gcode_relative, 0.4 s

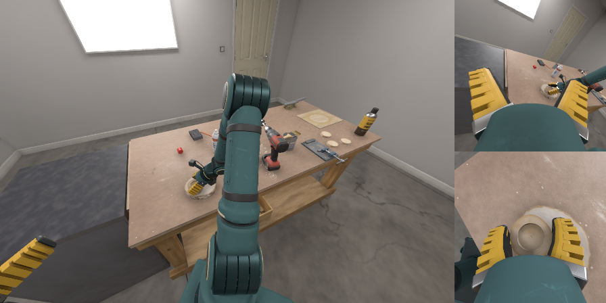R 343 -450 962, 66 19 -73, 27 -96 0, 62. L 436 -39 1240, 47 -88 -7, -85 -47 25, 87. Camera 39 -80 1555, 26 -71 -65, -94 -34 0

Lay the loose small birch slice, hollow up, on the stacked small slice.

T1 G91 G1 X-0.3 Y0.7 Z-9.0 A0.0 B0.0 C0.0 S56.8
T2 G91 G1 X0.0 Y0.1 Z0.0 A0.0 B0.0 C0.0 S87.0
